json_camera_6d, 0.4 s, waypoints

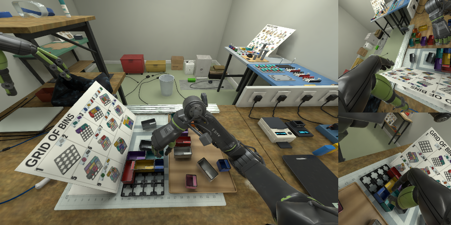R -24 163 441, -6 75 66, -92 22 -33, 4, tips 15 33 125, 16 60 125, 6 44 74, -10 40 66, -21 39 60. L -349 -82 308, 0 72 69, -69 50 -52, 96, tips 15 12 123, 21 -106 124, 4 -106 125, -13 -107 122, -28 -104 102. Base. Camera 543, 0 -72 -69
{"right": {"position": [-0.024, 0.163, 0.441], "rotation": [0.389, 0.627, -0.674, -0.919, 0.221, -0.325], "gripper": 0.004, "thumb": [0.015, 0.033, 0.125], "index": [0.016, 0.060, 0.125], "middle": [0.006, 0.044, 0.074], "ring": [-0.010, 0.040, 0.066], "little": [-0.021, 0.039, 0.060]}, "left": {"position": [-0.349, -0.082, 0.308], "rotation": [0.721, 0.479, -0.500, -0.693, 0.499, -0.521], "gripper": 0.096, "thumb": [0.015, 0.012, 0.123], "index": [0.021, -0.106, 0.124], "middle": [0.004, -0.106, 0.125], "ring": [-0.013, -0.107, 0.122], "little": [-0.028, -0.104, 0.102]}, "base": [0.000, 0.000, 0.000]}

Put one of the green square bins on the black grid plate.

{"right": {"position": [-0.038, 0.160, 0.398], "rotation": [0.586, 0.569, -0.576, -0.739, 0.084, -0.669], "gripper": 0.004, "thumb": [0.015, 0.034, 0.125], "index": [0.016, 0.060, 0.125], "middle": [0.006, 0.044, 0.073], "ring": [-0.010, 0.040, 0.066], "little": [-0.021, 0.038, 0.059]}, "left": {"position": [-0.349, -0.082, 0.308], "rotation": [0.721, 0.479, -0.500, -0.693, 0.499, -0.521], "gripper": 0.096, "thumb": [0.015, 0.012, 0.123], "index": [0.021, -0.106, 0.124], "middle": [0.004, -0.106, 0.125], "ring": [-0.013, -0.107, 0.122], "little": [-0.028, -0.104, 0.102]}, "base": [0.000, 0.000, 0.000]}
